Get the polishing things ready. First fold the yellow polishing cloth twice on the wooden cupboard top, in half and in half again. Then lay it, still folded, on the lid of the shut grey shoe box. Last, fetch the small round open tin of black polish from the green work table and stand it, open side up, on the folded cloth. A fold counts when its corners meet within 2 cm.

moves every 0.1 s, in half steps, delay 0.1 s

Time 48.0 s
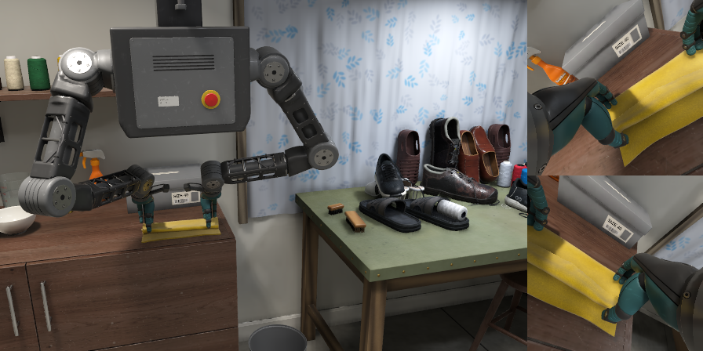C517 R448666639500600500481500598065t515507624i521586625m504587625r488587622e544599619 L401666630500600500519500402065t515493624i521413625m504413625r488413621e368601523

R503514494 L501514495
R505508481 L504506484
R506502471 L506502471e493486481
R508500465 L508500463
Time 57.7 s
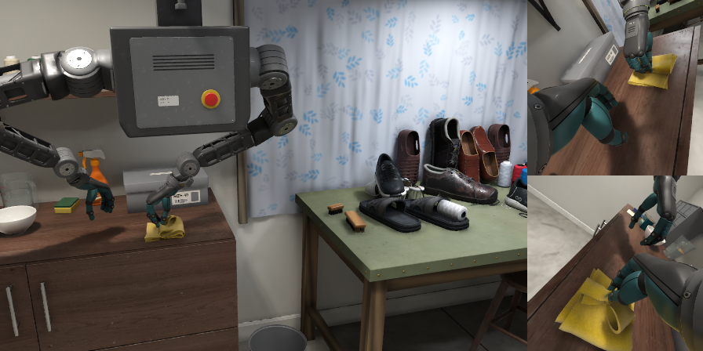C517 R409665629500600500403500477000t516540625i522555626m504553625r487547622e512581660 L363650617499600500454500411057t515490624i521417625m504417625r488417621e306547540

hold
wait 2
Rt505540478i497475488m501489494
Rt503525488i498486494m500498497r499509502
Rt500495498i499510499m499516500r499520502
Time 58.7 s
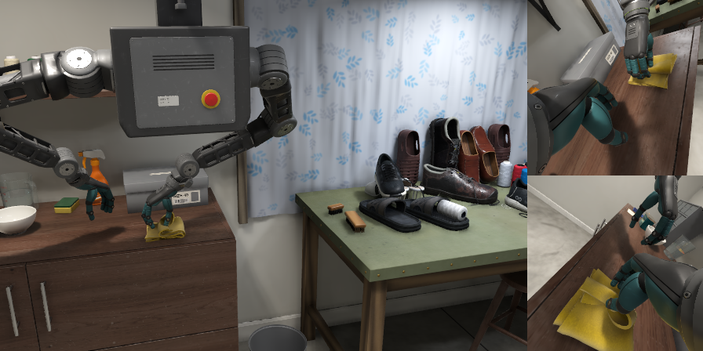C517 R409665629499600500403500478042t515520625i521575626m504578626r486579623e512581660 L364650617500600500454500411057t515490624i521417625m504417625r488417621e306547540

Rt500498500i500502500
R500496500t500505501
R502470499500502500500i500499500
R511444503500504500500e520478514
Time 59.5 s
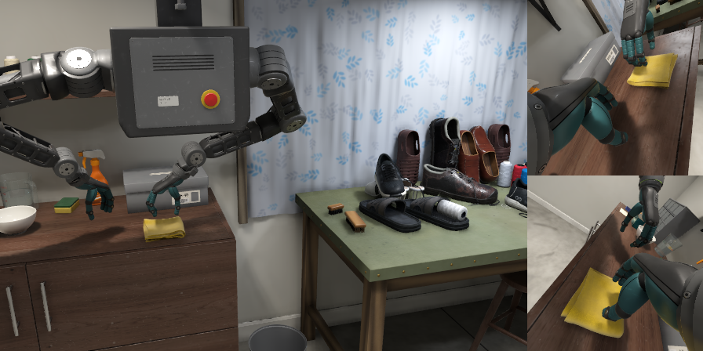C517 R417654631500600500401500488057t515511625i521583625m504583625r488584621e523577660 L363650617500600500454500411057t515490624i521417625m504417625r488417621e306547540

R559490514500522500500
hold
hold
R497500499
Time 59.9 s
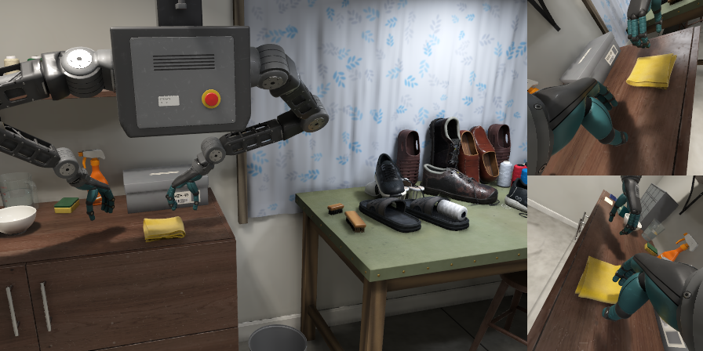C517 R430651634500600500400500504057t515511625i521583625m504583626r488584621e538576654 L364650617500600500454500411057t515490624i521417625m504417625r488417621e306547540

R508498502499502498500t500494500i500507500m500506500r500506500 L506502499500498500500
R535492517499514498500t500482500i500518500m500518500r500517500 L530506499502486499500
R566486531500528500500t500478498i500519499m500522499r500519500 L555510498503474498500
R591484537500536500500i500512499 L573514495506466499500
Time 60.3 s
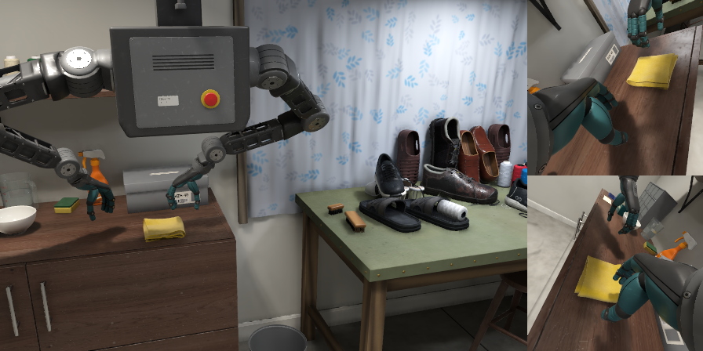C517 R432650635500600500400500508073t515503625i521591626m504591626r488591622e541575653 L365651617500600501458501409057t515490624i521417625m504417625r488417621e308551537

R593482541500538500500i500507498r500507500 L574514496507466500500
R590480543500540500500i500503499m500502500r500504500 L571514498505464501500
R590480543502540499500 L569514499506464499500
R592480544502538499500 L571516498506466499500
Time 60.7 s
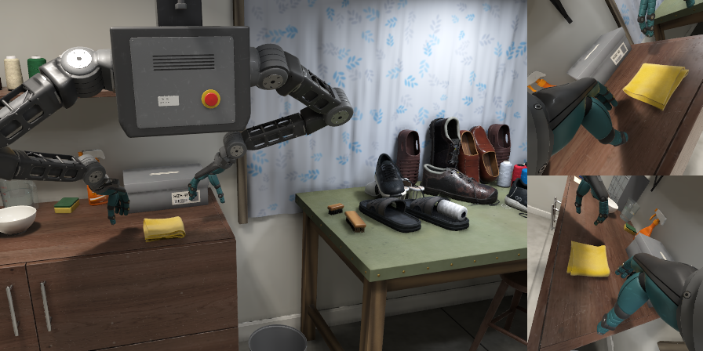C517 R450646644500600499406500534096t515488623i521605624m504606625r488606622e559567642 L381654616500600505481505402057t515490624i521417625m504417625r488417621e329574519

R591480542500538500500 L570516497505466501500
R590480543500540500500 L571516498507464500500e652540458
R591480542500540500500 L570520497506466499500e648524467
R590480543502538499500 L558534496504472500500e631516482
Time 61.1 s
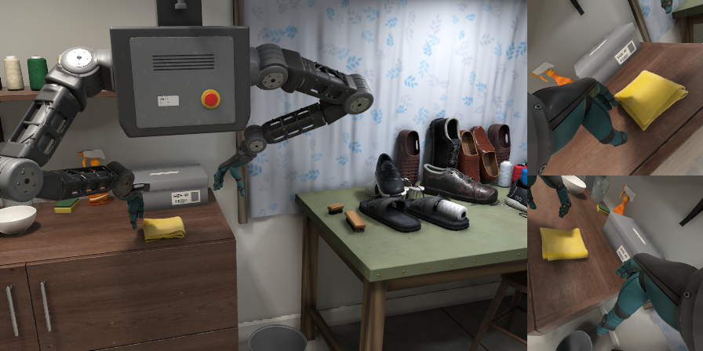C517 R470642653500600499420500560096t515488623i521606624m504606625r488607622e572555632 L396657616499600509506509401057t515490624i521417625m504417625r488417621e360586508

R590480543502538499500 L545546497503478501500e605510494
R590482543500540500500 L525550499503488501500e562510503
R590482543500540500500 L508544498e527508507
R590480543500538500500 L501528490e507500500
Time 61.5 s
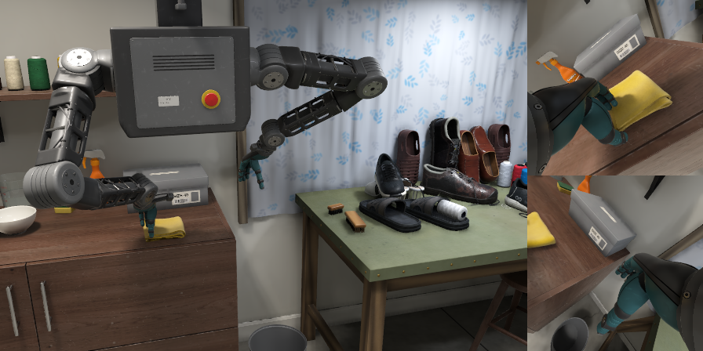C517 R489638662500600500440500580096t515487623i521606624m504606625r488607622e579541623 L407665616498599511522512403057t515490624i521417625m504417625r488417621e382589506

R591480545500538500500 L503510482e504488491
R592480544499540498500 L507502475e504484484
R585482539499536498500 L506500474e506482483
R554488524502522499500 L506500474e506482483
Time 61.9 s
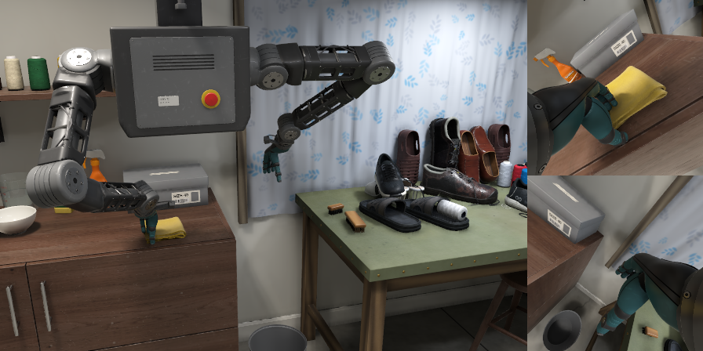C517 R508634671500600499465501594096t515487623i521606624m504606625r488607622e582530615 L408669613498599512522512403058t515490624i521417625m504417625r488417621e383587504

L506500474e505482485
R502500499500502500500 L507500475e497484488
L505500476503498501500i500501500e491486489
R500500500 L505506476515498505500e496482486
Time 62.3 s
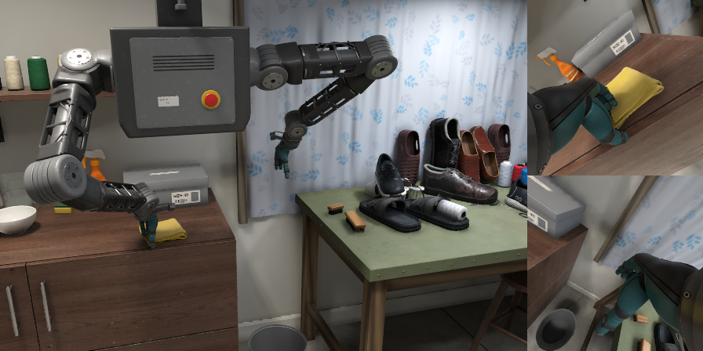C517 R515632674500600500475500597096t515487623i521606624m504606625r488607622e582527613 L409668607498599512522512403058t515490624i521417625m504417625r488417621e384584501

L505512476526498508500e496482486
L507514475533500509500e476494495
L508514477537500508500e454510508
L505512481539500507500e447520519
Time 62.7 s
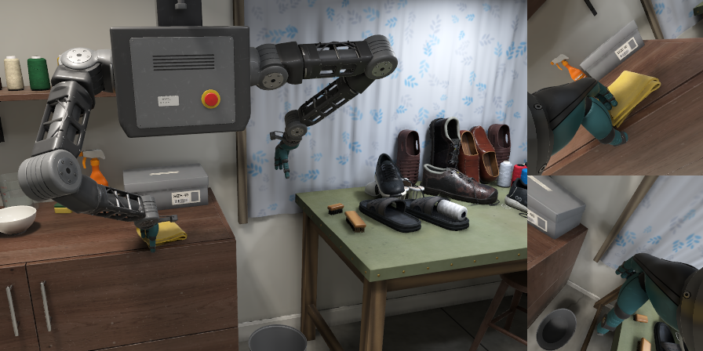C517 R515632674500600499475501597096t515487623i521606624m504606625r488607622e582527613 L410670603493596527522527406058t515490624i521417625m504417625r488417621e382581499

L506512483539500507500
L504514484537500508500
L505514485538500510500
L504514486538500510500
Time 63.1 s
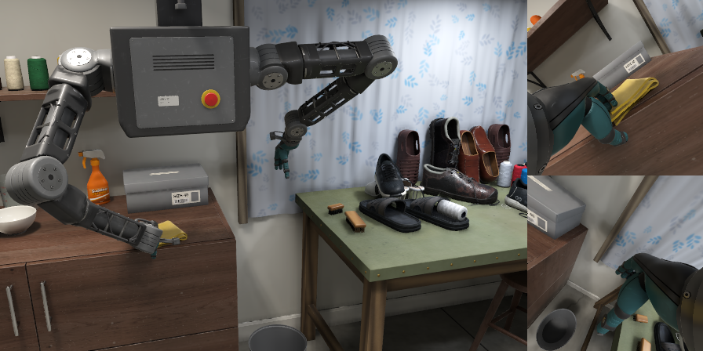C517 R515632674500600499475500597096t515487623i521606624m504606625r488607622e582527613 L411673599488585552519553417058t515490624i521417625m504417625r488417621e372586504

L505514488537500508500
L503514489537500508500
L504514491536500509500
L503514494536500509500
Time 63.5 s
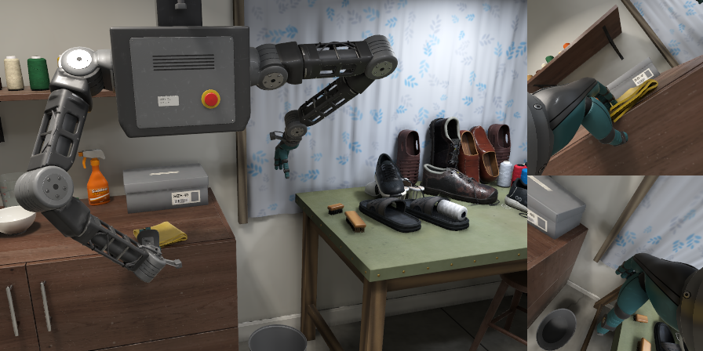C517 R515632674500600499475501597096t515487623i521606624m504606625r488607622e582527613 L411675597483566573515575436058t515490624i521417625m504417625r488417621e373594512

L502514496536500509500
L502512499535500508500
L502512499532500507500e533540564
L502508499522500506500e520528551
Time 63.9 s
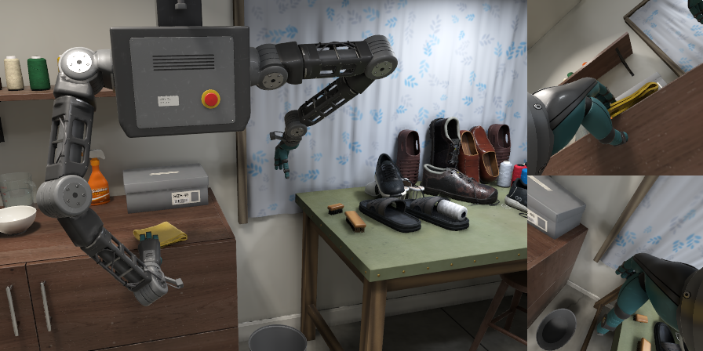C517 R515632674500600499475500597096t515487623i521606624m504606625r488607622e582527613 L412676597480544588510590458058t515490624i521417625m504417625r488417621e380602524

hold
hold
hold
hold
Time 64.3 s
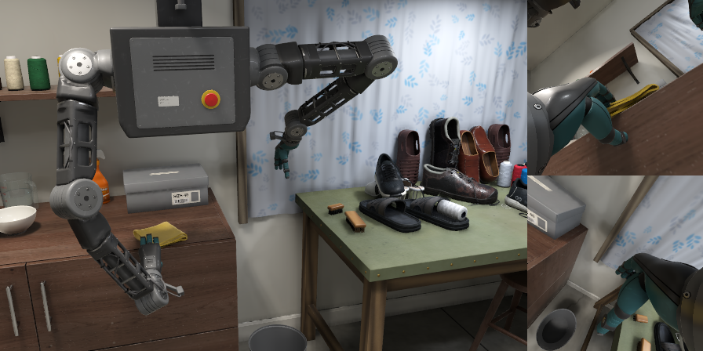C517 R515632674500600499475500597096t515487623i521606624m504606625r488607622e582527613 L412677597479534592508594467058t515490624i521417625m504417625r488417621e382606530

L498500501
hold
hold
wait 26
L500486500486500496500
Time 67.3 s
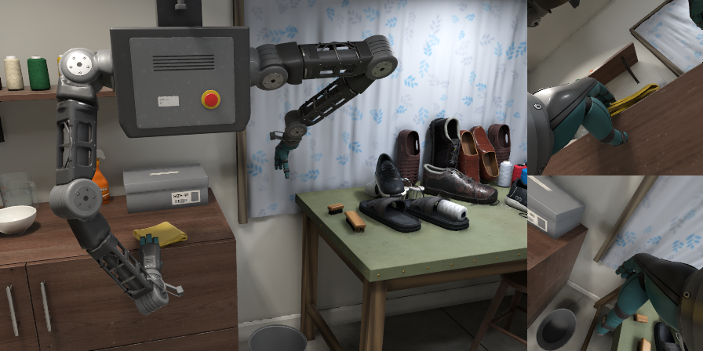C517 R515632674500600499475500597096t515487623i521606624m504606625r488607622e582527613 L412677597479534592508594466058t515490624i521417625m504417625r488417621e382606530

L501472502473498493500
L502468508465498492500
L507474519463500492500
L511484526463502492500
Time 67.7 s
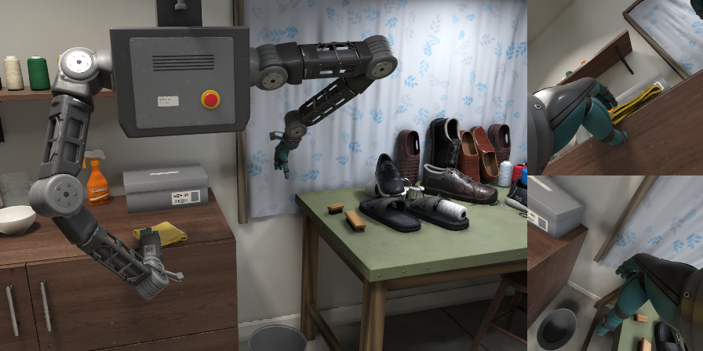C517 R515632674500600499475501597096t515487623i521606624m504606625r488607622e582527613 L412673598480552583512585449057t515490624i521417625m504417625r488417621e375600520

L510496522464502491500
L505508513474500492500e500484479
L503514505484500496500
L500514500492500498500
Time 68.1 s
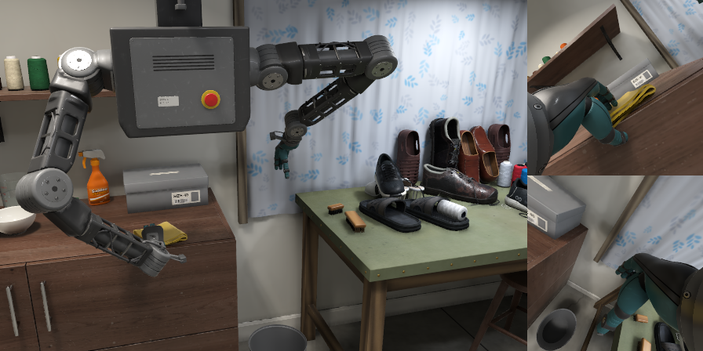C517 R515632674500600499475500597096t515487623i521606624m504606625r488607622e582527613 L414673602484570569516571431057t515490624i521417625m504417625r488417621e371595513

L500508496
L498506492505500501500
L499506487512500505500
L499510487522500506500
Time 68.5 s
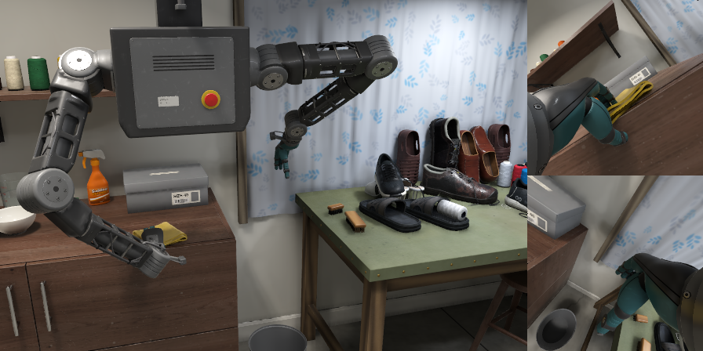C517 R515632674500600499475500597096t515487623i521606624m504606625r488607622e582527613 L414675601484570569516571432058t515490624i521417625m504417625r488417621e372595513

L499514487532500507500
L500514488537500508500
L501514490537500508500
L499512491535500508500
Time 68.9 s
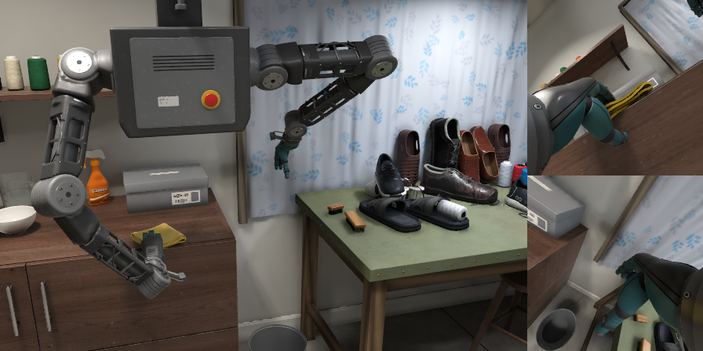C517 R515632674500600499475500597096t515487623i521606624m504606625r488607622e582527613 L414677599481551584512586450058t515490624i521417625m504417625r488417621e376600520

L499510494530500508500e535534565
L498506497519500505500e520522546
hold
hold
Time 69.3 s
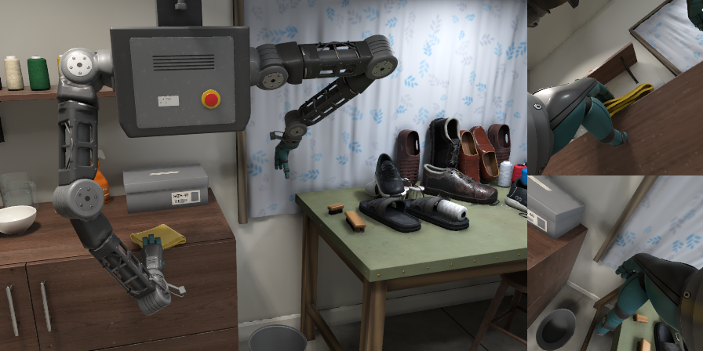C517 R515632674500600500475500597096t515487623i521606624m504606625r488607622e582527613 L413678598479534592508594467058t515490624i521417625m504417625r488417621e383607532

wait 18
Li501500500
hold
hold
hold
Li500501500m499501500
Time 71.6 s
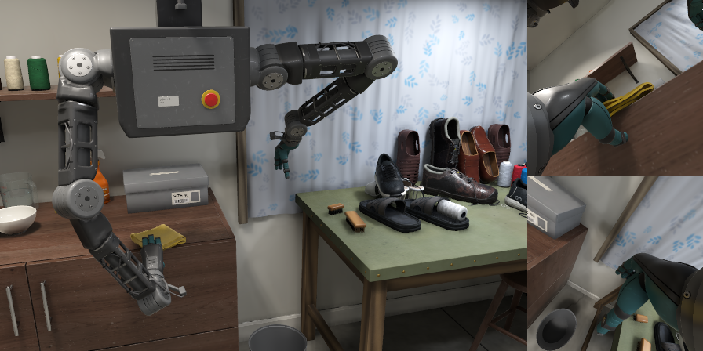C517 R515632674500600499475500597096t515487623i521606624m504606625r488607622e582527613 L413678598479535591508594466058t515490624i522417625m504417625r488417621e383607532

Li499501500
hold
Lm500500501
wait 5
Lm501500499
hold
L500500500t500487500i500512500m500513499r500512500
L502496499500498500500m500512500
L502494499t500488500i500512500m500512500r500512500
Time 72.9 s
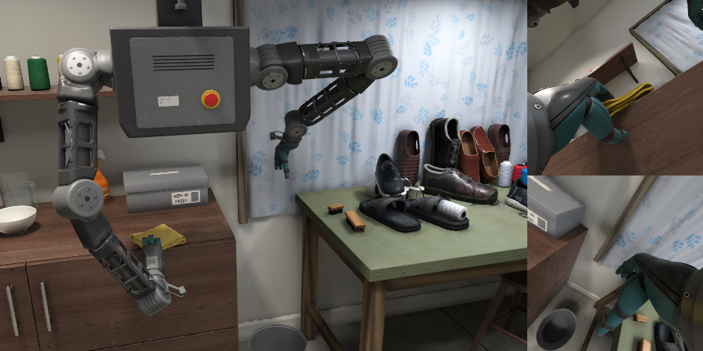C517 R515632674500600499475500597096t515487623i521606624m504606625r488607622e582527613 L413678598479534592508594466046t515483624i521422626m504423625r488422622e383607532

L502496496t500490500i500513500m500513500r500512500
L502496496t500491500i500514499m500513499r500512500
Lt500491500i500508499m500507499r500509499
L501498495t500497499i500508498m500505498r500509499
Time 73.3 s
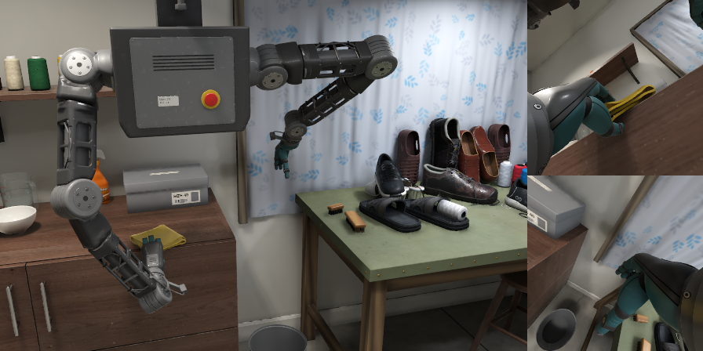C517 R515632674500600500475500597096t515487623i521606624m504606625r488607622e582527613 L413676598478534592508594467024t515471624i521432626m504432627r487433623e382606531

Lt501485495i499514496m501509497r501505498
L501498497t503473488i499522492m501513495r501507498
L501498497t504468484i499525490m501514494r501508497
L500498496t503476487m500512495r500506498
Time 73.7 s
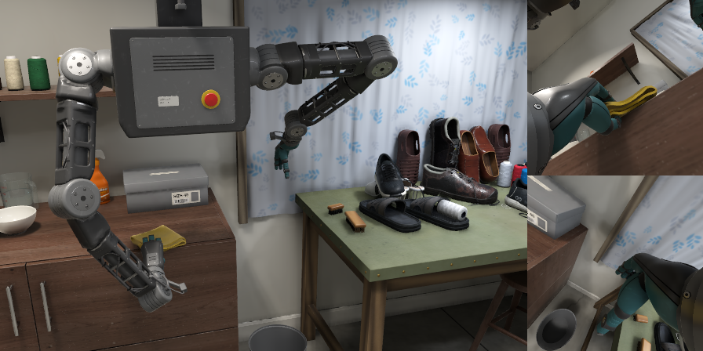C517 R515632674500600499475500597096t515487623i521606624m504606625r488607622e582527613 L414675598478534591508594467006t516458621i521438625m504437625r488438622e381606530

L500498496t503477488r500505498
L502498496t503477488i498523491m500512496r500504499
L501498497t503476488
L501496497i498524490m501512495
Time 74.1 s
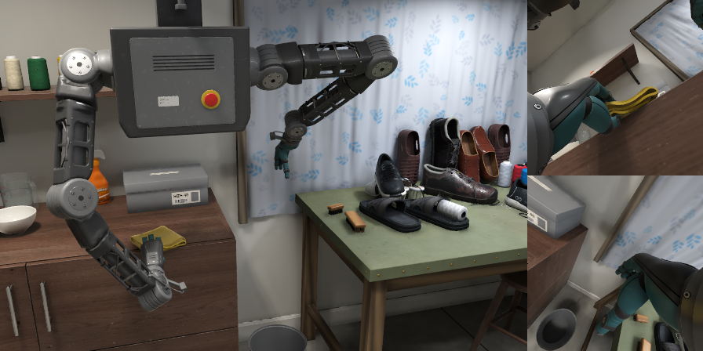C517 R515632674500600499475500597096t515487623i521606624m504606625r488607622e582527613 L414674597478534591508594467004t516458621i521438625m504439625r488441621e380605529

L501496497t503477488i499523491m501512495
L501496497t503480490i501522492m501511496
L502496499t503482492i502520493m501510496
L500496500t502483493i499519494
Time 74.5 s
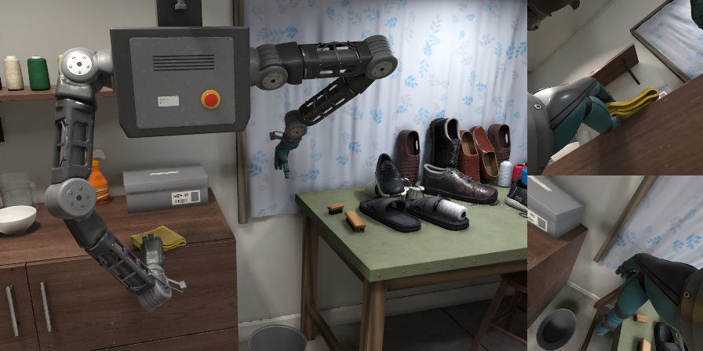C517 R515632674500600499475500597096t515487623i521606624m504606625r488607622e582527613 L414673597478534591508594466004t517459621i522439626m504440625r488443620e379605528

Lt501485495i499517495m500508497
L498486501498500501500t501488496i499515495r500500501
L499460505496500500500t500491497i499513496m500507498r500499501
L498436508495500499500t499494498i499511496m500506498
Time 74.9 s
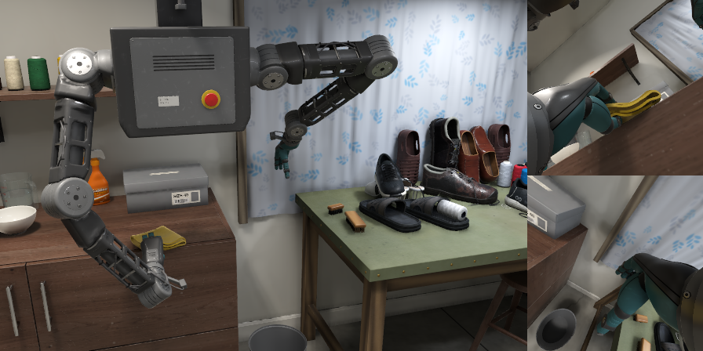C517 R515632674500600499475500597096t515487623i521606624m504606625r488607622e582527613 L414671597478535591508594465005t517460622i521440626m504441626r488443621e378604527

L497420511494500497500t499497499i499509497m501505498
L497410518492502498500t499498500i499507498m501504499
L497406527492504498500t499499500e448456458
L496406537492504498500t499499501i500505499m500502499
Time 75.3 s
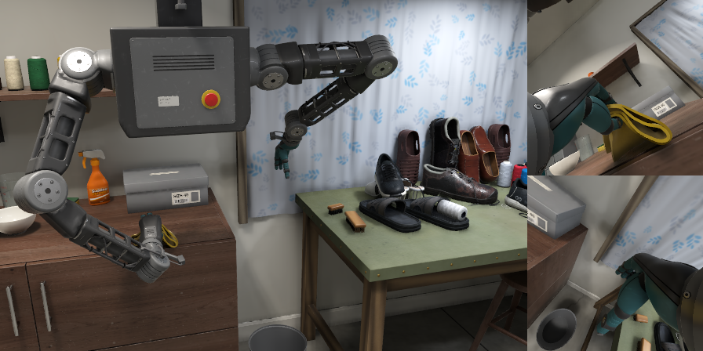C517 R515632674500600499475501597096t515487623i521606624m504606625r488607622e582527613 L413654600479542589509591459007t516463623i521441626m504442626r488442621e367597517

L499410547492504498500t499499500
L499416554490506499500m500502499
L499422558490508499500r500499500
L499426558492508498500e482486492
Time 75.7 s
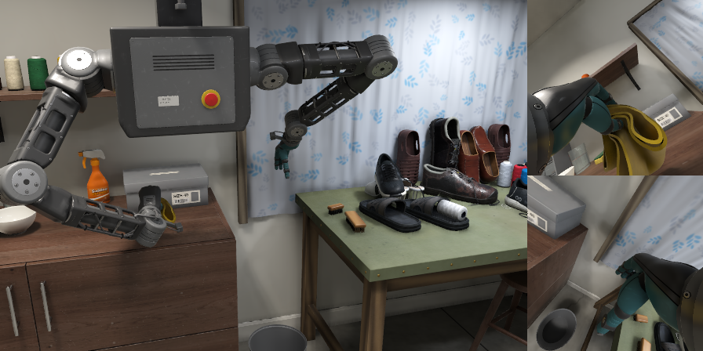C517 R515632674500600499475500597096t515487623i521606624m504606625r488607622e582527613 L413636610483549586508587452009t516466624i521442626m504442626r488442621e358590512

L499428558492506498500
L498430557492506498500t500498499
L500432556492508498500r500499500
L499436554492508498500
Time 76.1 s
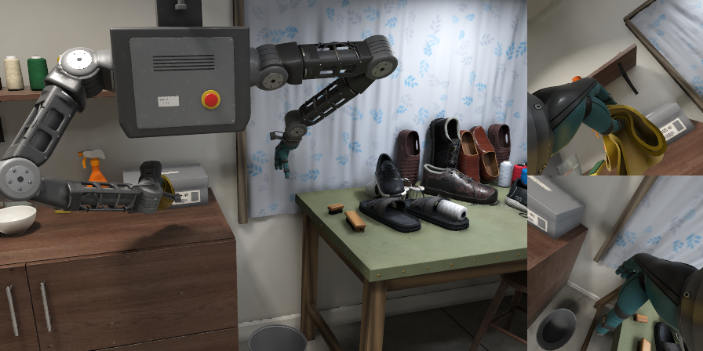C517 R515632674500600499475500597096t515487623i521606624m504606625r488607622e582527613 L413621622487555583507584446009t516467624i521443626m504443626r488441621e356587511

L501436553492506498500t499497500
L500438551492506498500e534506492
L500440551492506498500r500499500e545508490
L499452538493504500500
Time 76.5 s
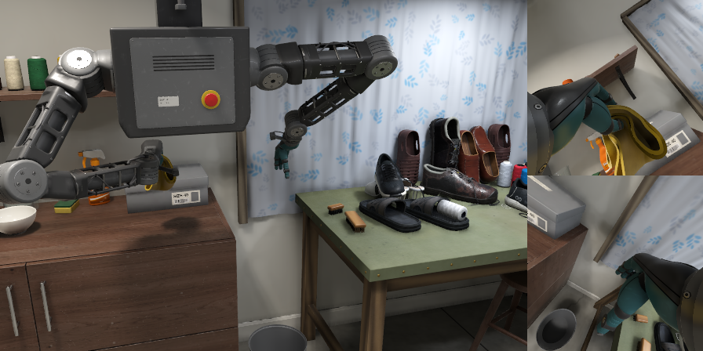C517 R515632674500600500475500597096t515487623i521606624m504606625r488607622e582527613 L413608633492560579506580440009t516467625i521443626m504443626r488440621e359588510

L499476519
hold
L500500500r500499500
hold
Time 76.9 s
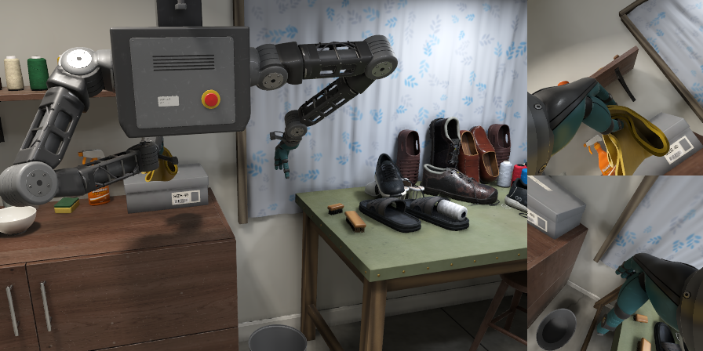C517 R515632674500600499475501597096t515487623i521606624m504606625r488607622e582527613 L413604637493562578505578438009t516467625i521443626m504443626r488440621e365589509

hold
hold
Lr500499500
hold
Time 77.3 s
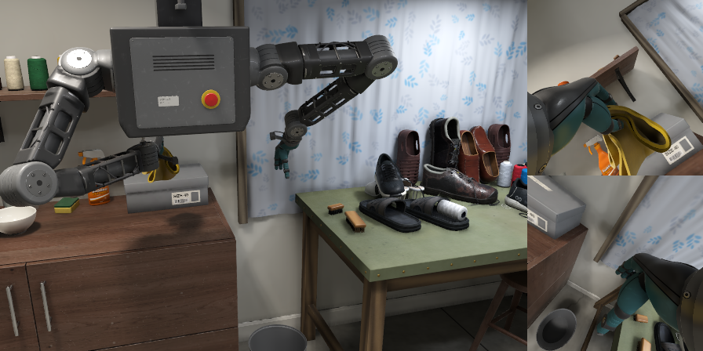C517 R515632674500600499475501597096t515487623i521606624m504606625r488607622e582527613 L413604637493562578505579438009t516467625i521443626m504443626r488439621e365589509

hold
hold
L498500536
L497500571
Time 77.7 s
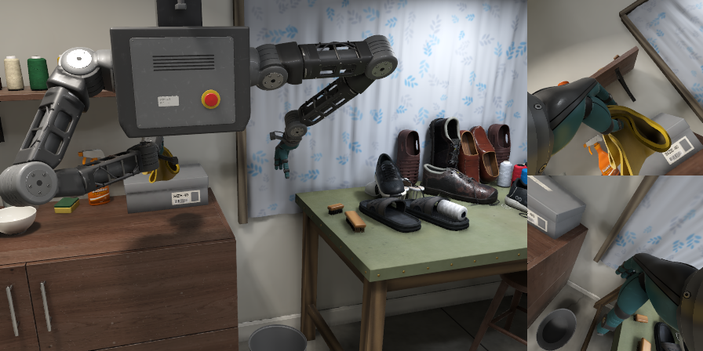C517 R515632674500600499475501597096t515487623i521606624m504606625r488607622e582527613 L413604637493562578505578438009t516467625i521443626m504443626r488438621e365589509

L498500596
L498500600
L497500603
L498500605501502497500e507556607
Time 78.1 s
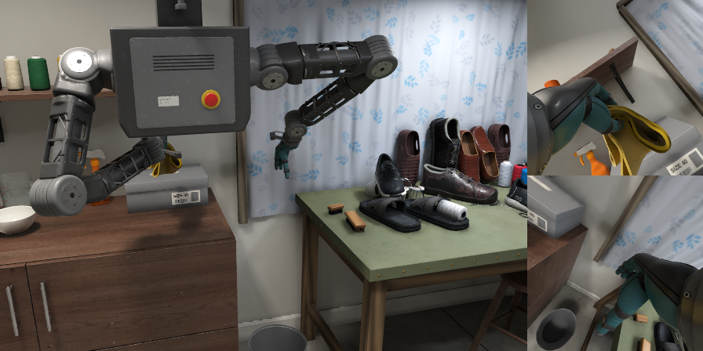C517 R515632674500600499475500597096t515487623i521606624m504606625r488607622e582527613 L413604657492562578505579439009t515467625i521443626m504443626r488438621e376600520

L499500607e480550620
L497500606e468540627
L498498605e468526627
L498500605e461514629
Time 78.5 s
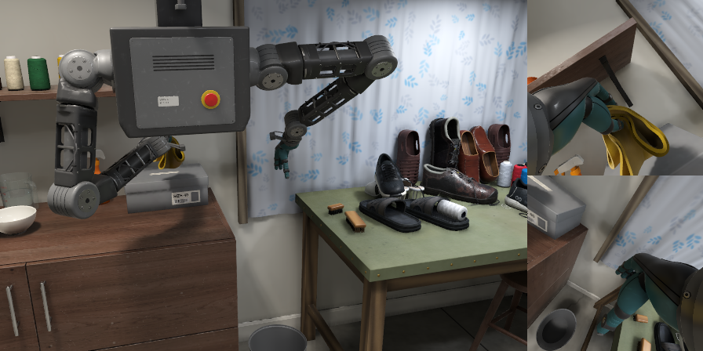C517 R515632674500600500475500597096t515487623i521606624m504606625r488607622e582527613 L412604680493561579505579439009t515467625i521443626m504443626r488438621e375611544

L498500608e473504620
L498500608e475496616
L501498606e473486617
L498500605500502500500e463474619
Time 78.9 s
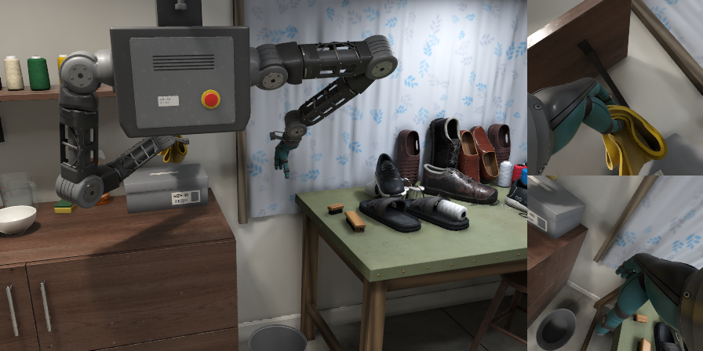C517 R515632674500600500475500597096t515487623i521606624m504606625r488607622e582527613 L412604703493561579505579439009t515467625i521443626m504443626r488438621e369612570

L496502604e474466610
L492510597e497470587
L485534562501500497500e505486541
L476558519
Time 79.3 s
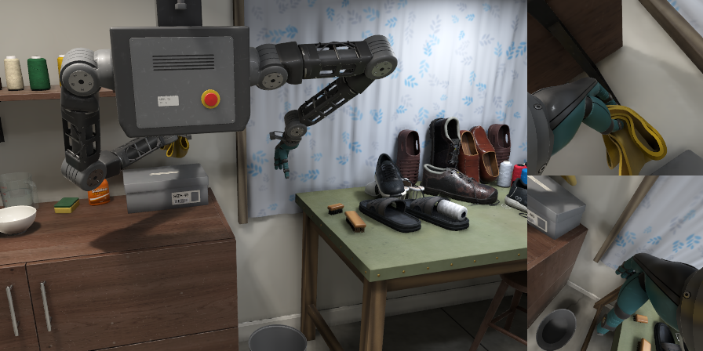C517 R515632674500600500475500597096t515487623i521606624m504606625r488607622e582527613 L411605724494561579505579439009t515467625i521443626m504443626r488438621e365606593

L470570480
L472566463
L471562459e494516446
L473558458501500502500
